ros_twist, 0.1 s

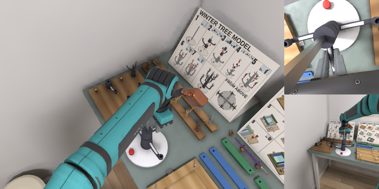R 497 -278 117, -13 2 -99, 88 46 -11, 11. Base. Camera 67 -217 925, 58 -1 -81, -2 -100 0

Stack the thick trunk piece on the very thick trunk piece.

twist: {linear: {x: 0.001, y: 0.000, z: -0.009}, angular: {x: 0.00, y: 0.00, z: 0.00}}
gripper: {position: 0.000}
cmd_vel: {linear: {x: 0.000, y: 0.000}, angular: {z: 0.00}}
